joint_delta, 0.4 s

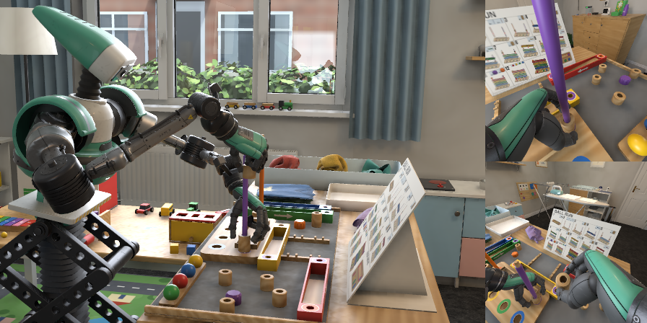R joints 72 61 -39 104 89 -72 37, 549 -200 277, -9 52 -85, 99 17 0, 14, tips 16 26 124, 15 66 125, 7 45 63, -10 43 56, -22 42 51. L joints 70 28 -72 100 50 -54 66, 522 -95 72, -16 -47 -87, -97 26 3, 46, tips 15 -16 124, 24 -77 126, 7 -77 125, -10 -40 65, -21 -39 59. Torso joints 190. Base. Camera 731 -1541 549, -14 97 -19, 99 15 1

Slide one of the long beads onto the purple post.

R500500500501500500501486t501511497i501490497m500500500r500499500l500500500 L512551526528553489464499t500500500i500500500r500500500l500500501 B500500500
